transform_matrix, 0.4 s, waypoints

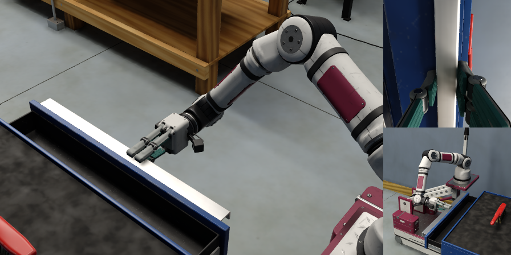R 443 -567 136, 100 -1 0, 0 0 100, 23. Camera 1038 78 959, -59 -49 -64, -65 76 2
matrix: 0.008 -0.003 1.000 0.443 1.000 0.000 -0.008 -0.567 0.000 1.000 0.003 0.136; gripper: 0.023

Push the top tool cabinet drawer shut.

matrix: 0.001 0.002 1.000 0.507 1.000 0.001 -0.001 -0.566 -0.001 1.000 -0.002 0.140; gripper: 0.000
